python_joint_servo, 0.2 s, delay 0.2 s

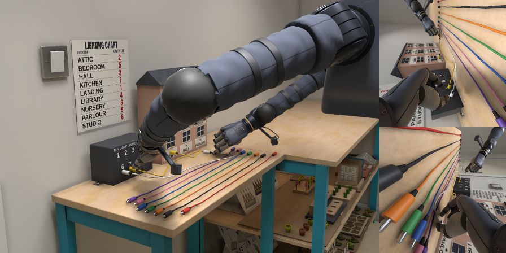R joints 62 52 -101 93 -19 0 25, 582 -180 794, 76 4 -65, -5 100 0, 7, tips 15 31 124, 15 62 125, 7 43 74, -10 40 66, -22 39 59. L joints 55 62 -84 100 -103 6 112, 588 236 854, 77 2 -64, -8 99 -7, 4, tips 15 -33 124, 16 -61 125, 7 -44 74, -10 -41 66, -21 -39 59. Torso joints 703. Base. Camera -183 1057 1199, 57 -79 -21, -81 -58 -1
right.servo_j([1.080, 0.913, -1.757, 1.619, -0.329, -0.007, 0.436])
right.gripper.move(0.007)
right.move_thumb(0.015, 0.031, 0.124)
right.move_index(0.015, 0.062, 0.125)
right.move_middle(0.007, 0.043, 0.074)
right.move_ring(-0.010, 0.040, 0.066)
right.move_little(-0.022, 0.039, 0.059)
left.servo_j([0.952, 1.088, -1.462, 1.737, -1.802, 0.110, 1.949])
left.gripper.move(0.004)
left.move_thumb(0.015, -0.033, 0.124)
left.move_index(0.016, -0.061, 0.125)
left.move_middle(0.007, -0.044, 0.074)
left.move_ring(-0.010, -0.041, 0.066)
left.move_little(-0.021, -0.039, 0.059)
torso.move(0.703)
base.move(0.000, 0.000, 0.000)

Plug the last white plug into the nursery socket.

right.servo_j([1.147, 0.910, -1.807, 1.621, -0.306, -0.004, 0.454])
right.move_middle(0.006, 0.043, 0.074)
right.move_little(-0.021, 0.039, 0.059)
left.servo_j([0.953, 1.088, -1.463, 1.736, -1.801, 0.110, 1.948])
left.gripper.move(0.005)
left.move_thumb(0.015, -0.032, 0.124)
left.move_index(0.015, -0.061, 0.125)
